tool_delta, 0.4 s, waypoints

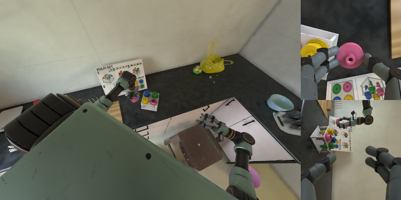R 312 586 237, -85 0 53, 0 -100 0, 52, tips 0 -35 146, 12 34 147, -12 34 147. L -134 682 453, 0 100 0, -100 0 -2, 39, tips 0 28 145, 12 -28 146, -12 -28 146. Base. Head 32 57. Camera 837, 0 84 54, 100 0 0

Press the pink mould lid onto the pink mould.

R500500499500500500501t500500500i500500500m500500500 L498373497500500467485t500483495i500513497m500514496 B500500500
